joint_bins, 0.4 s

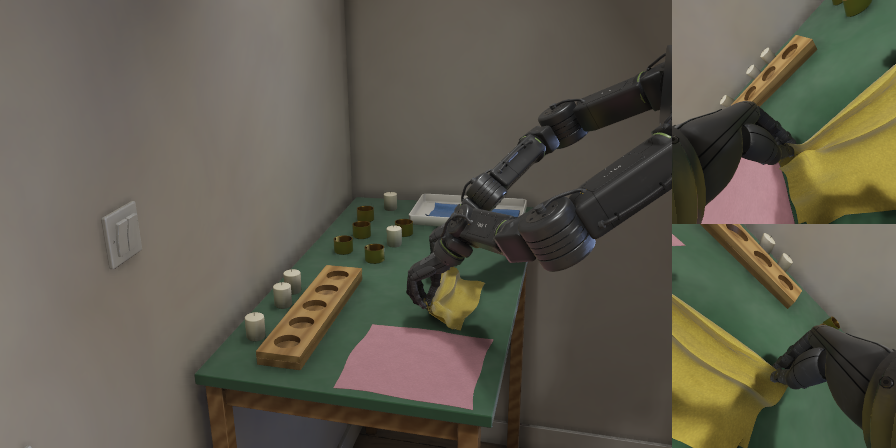R joints 62 28 -95 86 28 -59 80, 564 -85 43, -2 0 -100, 100 0 -2, 0, tips 14 31 105, 18 43 106, 2 41 107, -11 38 103, -23 40 92. L joints 55 31 -84 87 25 -61 71, 566 107 44, -2 0 -100, -100 0 2, 0, tips 11 -35 104, 19 -43 106, 3 -45 105, -11 -38 102, -23 -40 92. Torso joints 863. Base. Camera 262 1504 749, 31 -88 -35, -95 -32 -5

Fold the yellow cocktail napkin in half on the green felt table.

121 120 128 108 117 140 130 0 128 128 128 128 128 128 128 128 128 128 128 128 128 128 128 123 120 128 108 117 142 129 0 128 128 128 128 128 128 128 128 128 128 128 128 128 128 128 128 128 128 128
